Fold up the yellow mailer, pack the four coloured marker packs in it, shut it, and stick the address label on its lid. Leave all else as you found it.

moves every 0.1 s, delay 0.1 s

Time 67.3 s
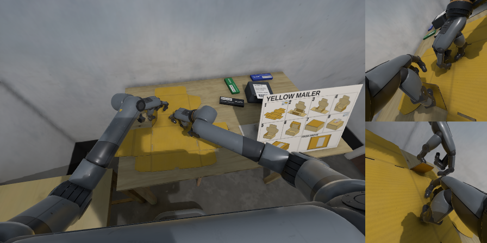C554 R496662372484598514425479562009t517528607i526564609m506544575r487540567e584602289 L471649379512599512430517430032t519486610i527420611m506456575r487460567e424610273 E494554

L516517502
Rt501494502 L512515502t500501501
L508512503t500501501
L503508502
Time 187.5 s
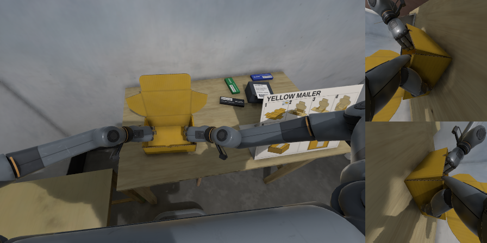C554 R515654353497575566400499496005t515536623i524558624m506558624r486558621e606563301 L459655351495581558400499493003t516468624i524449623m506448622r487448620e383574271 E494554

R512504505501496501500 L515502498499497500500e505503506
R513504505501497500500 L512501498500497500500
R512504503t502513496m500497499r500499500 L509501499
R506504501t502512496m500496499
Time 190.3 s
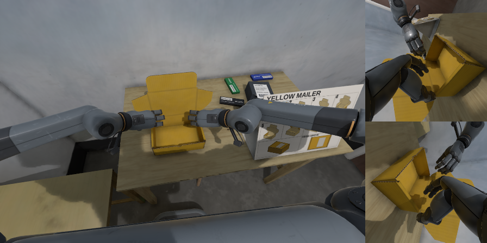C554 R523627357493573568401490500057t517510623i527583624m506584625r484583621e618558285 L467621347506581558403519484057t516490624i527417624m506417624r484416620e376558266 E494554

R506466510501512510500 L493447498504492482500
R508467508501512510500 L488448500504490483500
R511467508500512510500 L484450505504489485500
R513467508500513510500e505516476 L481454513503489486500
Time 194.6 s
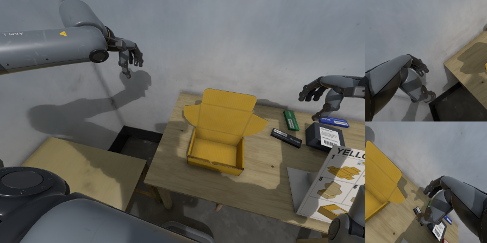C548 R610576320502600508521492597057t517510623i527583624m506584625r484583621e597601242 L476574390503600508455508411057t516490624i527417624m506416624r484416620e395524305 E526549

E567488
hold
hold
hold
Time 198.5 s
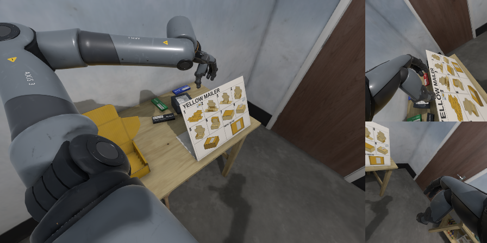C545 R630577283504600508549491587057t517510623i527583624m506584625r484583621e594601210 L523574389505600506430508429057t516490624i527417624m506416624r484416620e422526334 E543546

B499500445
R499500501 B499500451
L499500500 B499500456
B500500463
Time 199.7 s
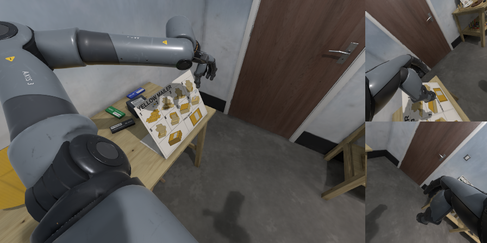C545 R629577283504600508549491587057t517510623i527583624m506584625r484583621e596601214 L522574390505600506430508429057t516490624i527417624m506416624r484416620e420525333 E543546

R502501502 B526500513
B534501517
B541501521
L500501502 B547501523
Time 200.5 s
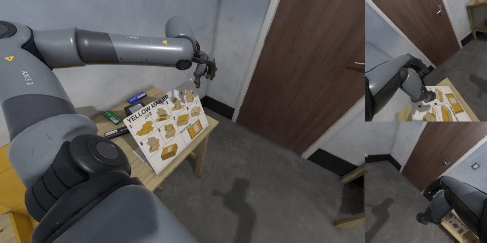C545 R629577283504600508549491587057t517510623i527583624m506584625r484583621e597601217 L522574390505600506430508429057t516490624i527417624m506416624r484416620e421525334 E543546

B569502531
B570502532
L499500500 B571502533
R499500500 B571502533
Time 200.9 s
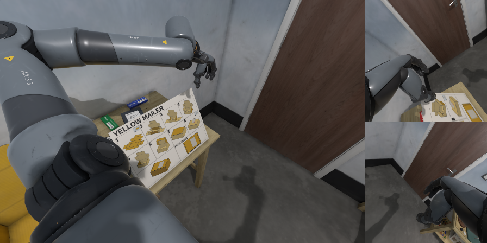C545 R629577283504600507549492587057t517510623i527583624m506584625r484583621e597601217 L522574390505600506430508429057t516490624i527417624m506416624r484416620e421525334 E543546

B569502532
B567502531
B564502529
B560502528
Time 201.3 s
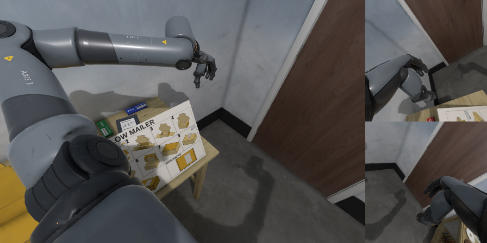C545 R629577283504600507549492587057t517510623i527583624m506584625r484583621e597601216 L522574389505600506430508429057t516490624i527417624m506416624r484416620e420525333 E543546

B555502525
B549501522
B542501518
R499499497 L500499498 B536501515
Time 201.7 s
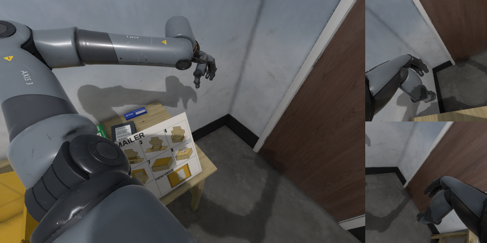C545 R629577283504600507549492587057t517510623i527583624m506584625r484583621e596601214 L522575389505600506430508429057t516490624i527417624m506416624r484416620e420525332 E543546

B529501513
B521501509
B512501505
hold
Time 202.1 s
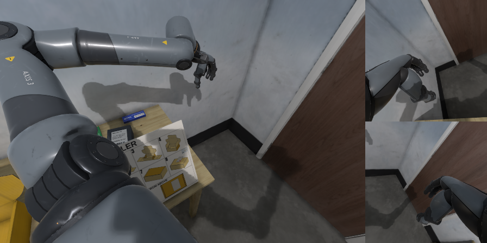C545 R629577283504600507549492587057t517510623i527583624m506584625r484583621e594601212 L522575389505600506430508429057t516490624i527417624m506416624r484416620e419525331 E543546

hold
hold
hold
hold
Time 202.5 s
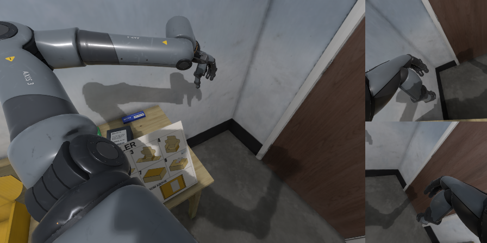C545 R629577283504600508549491587057t517510623i527583624m506584625r484583621e595601213 L522574390505600506430508429057t516490624i527417624m506416624r484416620e420525333 E543546

hold
hold
hold
hold
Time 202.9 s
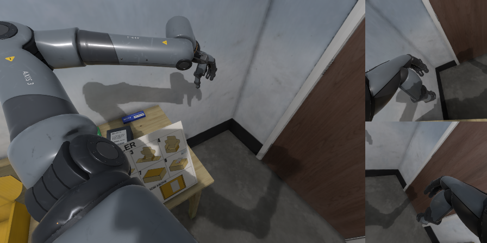C545 R629577283504600507549492587057t517510623i527583624m506584625r484583621e595601212 L522574389505600506430508429057t516490624i527417624m506416624r484416620e420525332 E543546

hold
L483512507499493500500t500503500i500497500m500498500r500498501 B500500500
L466524513499486500500t500508500i501492500m500492500r499492501
L457529513499483500500t500509500i501491500m500491500r499492500
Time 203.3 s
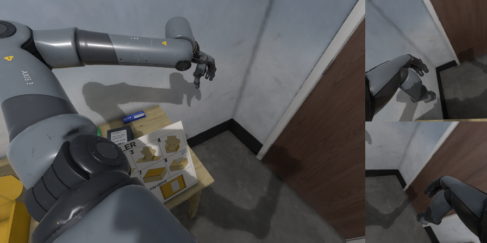C545 R629577283504600507549492587057t517510623i527583624m506584625r484583621e594601212 L517578391505600506436507424060t516491624i527415624m506415624r484415621e418521328 E543546

L457529511499483500500m500494500
L457529512499484500500
L458529513499484500500
L458528513499483501500
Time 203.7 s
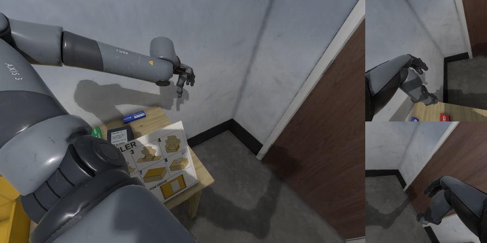C545 R629577283504600508549491587057t517510623i527583624m506584625r484583621e595601212 L499590397504600505456506410075t516499624i528408624m506408624r483408621e417514322 E543546

L458527513499483501500
L457527513499483500500
L457527512499484500500
L457528512499484500500
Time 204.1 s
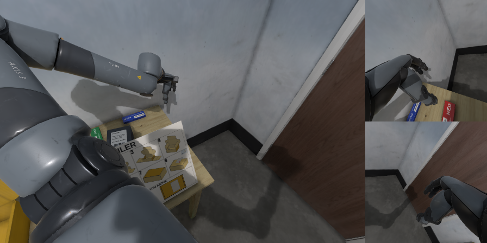C545 R629577283504600507549492587057t517510623i527583624m506584625r484583621e595601212 L481603403502600504481504402076t516499624i528407624m506408624r483408621e417513321 E543546

L459528512499483500500
L460529512499483501500
L460529512499484501500
L459528513499484500500
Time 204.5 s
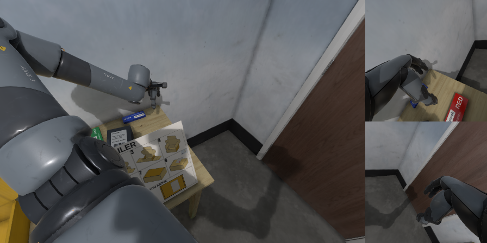C545 R629577283504600508549491587057t517510623i527583624m506584625r484583621e595601212 L463615408501600503505503400076t516499624i528407624m506408624r483408621e416518324 E543546

L458527513499483500500
L458527513499483501500
L459528512499483501500
L461530512499484500500
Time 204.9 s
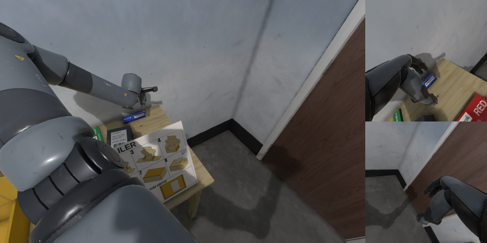C545 R629577283504600508549491587057t517510623i527583624m506584625r484583621e595601212 L447625413500600501527501404076t516499624i528407624m506408624r483408621e416523327 E543546

L465533512500486500500
L475541508500490501500
L486544505500494501500
L495529502500497500500
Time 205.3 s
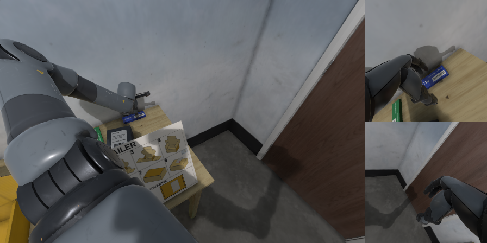C545 R629577283504600508549491587057t517510623i527583624m506584625r484583621e595601212 L432643418500600499547499412076t516499624i528407624m506408624r483408621e416539333 E543546

L499510500
hold
hold
hold
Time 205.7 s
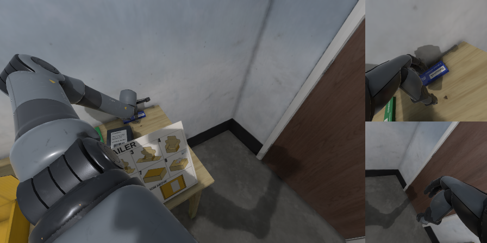C545 R629577283504600507549491587057t517510623i527583624m506584625r484583621e595601212 L431648419500600499549499413076t516499624i528407624m506408624r483408621e416541333 E543546

hold
L500500501
hold
hold
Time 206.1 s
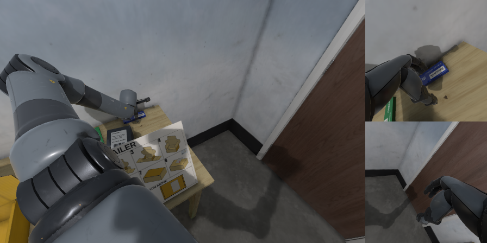C545 R629577283504600507549492587057t517510623i527583624m506584625r484583621e595601212 L431648419500600499549499413076t516499624i528407624m506408624r483408621e416541333 E543546

L500515502
L499529504500501500500
L498526503
L498513501
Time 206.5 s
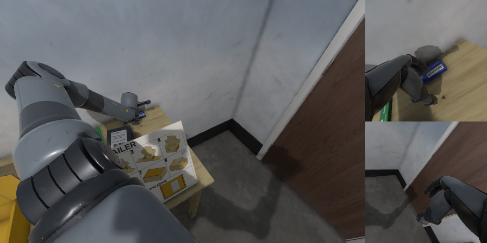C545 R629577283504600508549491587057t517510623i527583624m506584625r484583621e594601212 L431654420500600499548499412076t516499624i528407624m506408624r483408621e417547335 E543546

L502505495
L505505489m500498501
L506504487m500500501
L506504486m500503501
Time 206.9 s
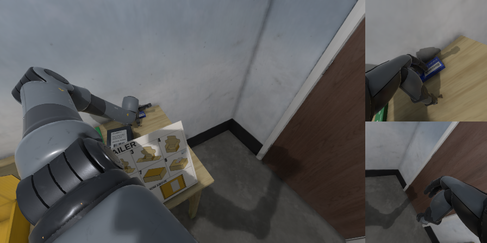C545 R629577283504600508549491587057t517510623i527583624m506584625r484583621e594601213 L432657418499600501548501412078t516499624i528407624m506404624r483408621e416548335 E543546

L507504485
L507502486m500506501
L503492492m500507501
L498481502m500507500
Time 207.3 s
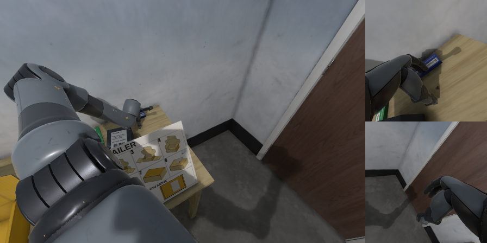C545 R629577283504600508549491587057t517510623i527583624m506584625r484583621e595601212 L434657413499600501548501412078t516499624i528407624m506404625r483408621e416546334 E543546

L488481519m500502500
L483490529m500499500
L488497521m500498500
L496499508
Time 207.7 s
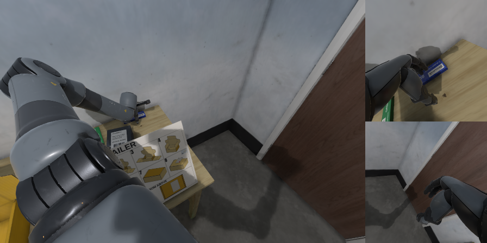C545 R629577283504600508549491587057t517510623i527583624m506584625r484583621e595601212 L429650421500600499548499412075t516499624i528407624m506409625r483408621e416544334 E543546

hold
Lm500499500
hold
L499500500
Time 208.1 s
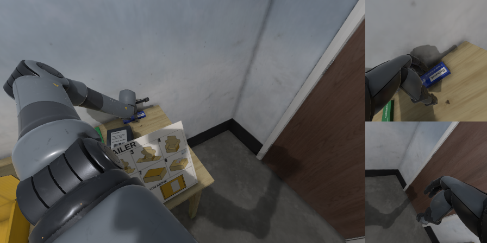C545 R629577283504600508549491587057t517510623i527583624m506584625r484583621e595601212 L429650422500600499548499412076t516499624i528407624m506408625r483408621e416544334 E543546

hold
L498500500
hold
hold
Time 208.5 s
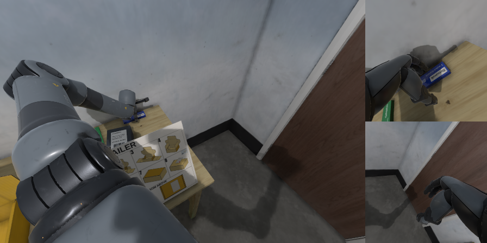C545 R629577283504600507549492587057t517510623i527583624m506584625r484583621e595601212 L429650421500600499548499412076t516499624i528407624m506408625r483408621e416544334 E543546

hold
hold
L496507509503500502500
L492513516506500504500
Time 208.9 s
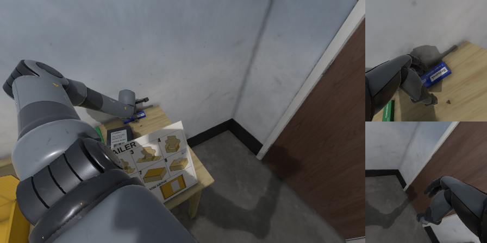C545 R629577283504600508549491587057t517510623i527583624m506584625r484583621e595601212 L428651423499600501548502412076t516499624i528407624m506407625r483408621e417546335 E543546

L493515513505500503500e505520505
L496514507e505514504
L497513504
L497514503m500496499
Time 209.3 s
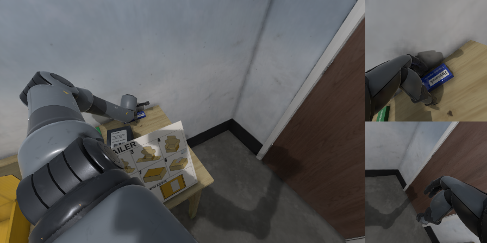C545 R629577283504600508549491587057t517510623i527583624m506584625r484583621e594601213 L426657427496600507548508412074t516499624i528407624m506410625r483408621e418553337 E543546

L497512503498500498500m500496499
L497507502497500498500m500495499
L498504500496500498500m500494499
L499504498495500498500m500494499
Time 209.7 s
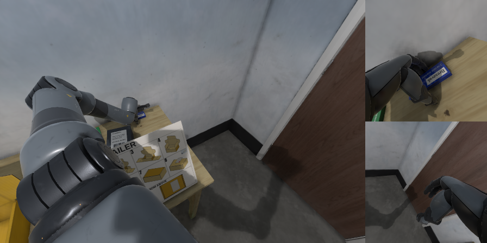C545 R629577283504600508549491587057t517510623i527583624m506584625r484583621e594601213 L426659426497600505548506412075t516499624i528407624m506409625r483408621e418555337 E543546

L500503497495500497500m500495499
L500502497496500497500
L500501498497500498500m500498499
hold
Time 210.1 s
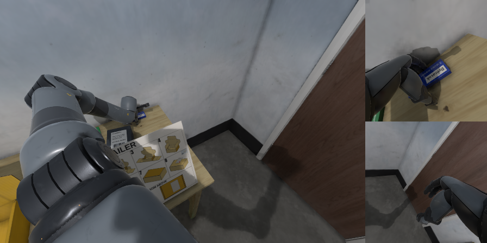C545 R629577283504600507549492587057t517510623i527583624m506584625r484583621e595601212 L427660425499600500548501412077t516499624i528407624m506404624r483408621e419554336 E543546

Lm500501500
hold
Lm500502501
hold
L501499499
Lm500502500
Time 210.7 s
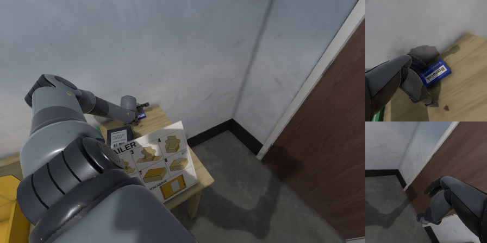C545 R629577283504600507549492587057t517510623i527583624m506584625r484583621e595601212 L427660424500600500548500412077t516499624i528407624m506406624r483408621e419554336 E543546

L501500500
hold
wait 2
Lt500495500i499507500m500506500r501506500
Lt500490500i499513500m500511500r501512500
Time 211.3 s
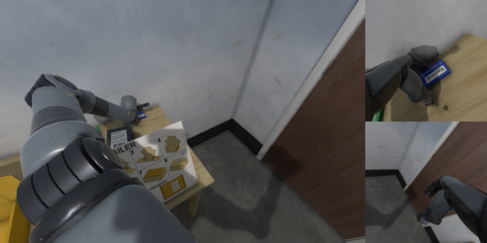C545 R629577283504600507549492587057t517510623i527583624m506584625r484583621e595601212 L427660424500600500548500412076t516499624i528407624m506408624r483408621e419554336 E543546

Lt500489500i499514500m500512500r501512500
Lt500489500i499513500m500512500r501512500
Lt500490500i499512500m500512500r501512500
Lt500491500i499510500m500511500r501511500
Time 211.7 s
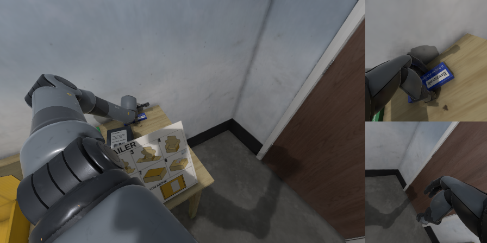C545 R629577283504600507549492587057t517510623i527583624m506584625r484583621e595601212 L427660424500600500548500412048t516487624i526424624m506422624r485423621e419554336 E543546

L501487499t501488498i500505499m500501499r500501500
L502464499500501500500t502471494i499510497m500502498r500503499
L506448498500503500500t503459488i499517495m500506497r500505499
L515446494500507500500t503463489i499519495r500506499
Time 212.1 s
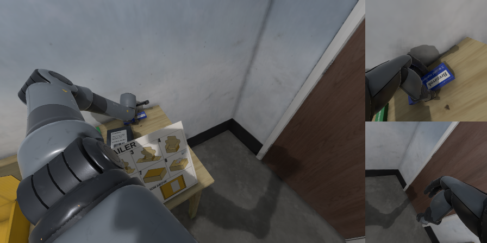C545 R629577283504600507549492587057t517510623i527583624m506584625r484583621e595601212 L428651424500600500547500412045t517485623i526425624m506424624r485424621e417543334 E543546

L524451490500512500500t503461488i498524494m500513497
L531458487499516500500
L535465485499518500500
L537468484499519500500
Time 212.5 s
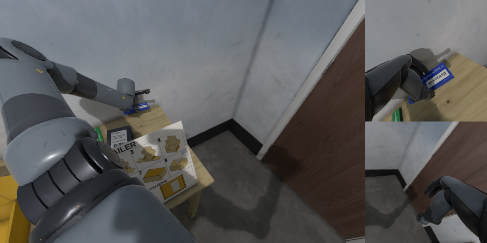C545 R629577283504600507549492587057t517510623i527583624m506584625r484583621e595601212 L437633420500600500533500405043t517484623i526425624m506425624r485424621e416530330 E543546

L537468483500519500500
L537467482500520499500
L538467482499520499500
L539466483499519500500e501481486
